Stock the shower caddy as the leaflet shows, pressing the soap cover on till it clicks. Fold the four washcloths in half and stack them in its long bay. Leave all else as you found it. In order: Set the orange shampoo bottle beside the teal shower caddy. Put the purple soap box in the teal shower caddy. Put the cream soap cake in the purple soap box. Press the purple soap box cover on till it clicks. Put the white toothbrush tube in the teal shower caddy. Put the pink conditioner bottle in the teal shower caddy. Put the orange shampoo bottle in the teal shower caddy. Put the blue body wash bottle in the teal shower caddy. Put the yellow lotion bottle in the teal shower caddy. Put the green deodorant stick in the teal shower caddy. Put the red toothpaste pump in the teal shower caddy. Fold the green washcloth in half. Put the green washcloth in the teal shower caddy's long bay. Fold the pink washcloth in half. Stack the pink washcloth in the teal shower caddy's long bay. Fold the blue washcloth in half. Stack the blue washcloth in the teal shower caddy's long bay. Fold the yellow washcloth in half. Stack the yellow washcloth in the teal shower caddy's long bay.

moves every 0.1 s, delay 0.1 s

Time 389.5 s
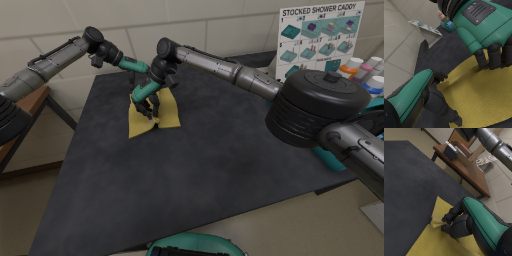C550 R466586342499600500403499475004t515531626i523549625m504551627r487546621l473549609e549537293 L455585379507600502403507476096t515512623i521394624m503393626r488393622l472397603e413540294 E506537

L501499500500500501500t500497501i500507501m501503499r500503500l500503502
L506499503499500504500t500496501i500509501m501505499r500505500l500504502
L511500507498500508500l500504502
L513502509497500512500t500495500m500505500r500505500l500503501
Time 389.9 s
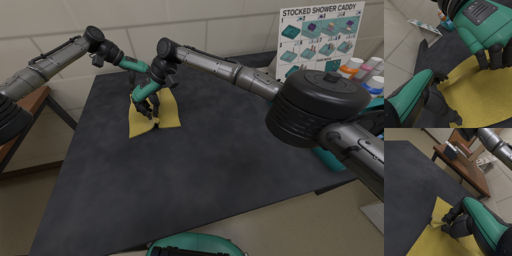C550 R466586342499600500403499475004t515531626i523549625m504551627r487546621l473549609e549537293 L456584380503600501403503476094t515509624i521402625m504397625r488397622l473401605e417538297 E506537

L513504509497500514500t500498500i500501500m500501500r500505500l499500500
L510505506497500512500t500492502i500504501m500503501
L507507503498500509500t500498500i499500500m500503500r500502500
L503508501499500506500t500495500i500502500m500502500
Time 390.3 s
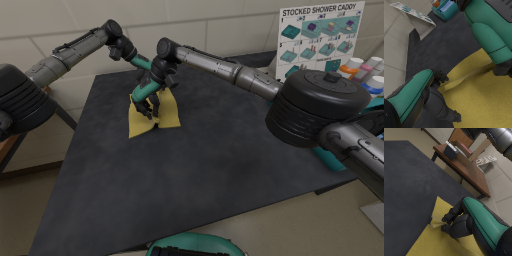C550 R466586341499600500403499475004t515531626i523549625m504551627r487546621l473549609e549537293 L460586383486599496404485476086t515504625i521405626m504400625r488402622l473405607e429536301 E506537

L502508501500500504500t500492500i500503500m500502500
L501507501t500501500i500499500
L501505500500500501500
L500502499500500501500t500505499
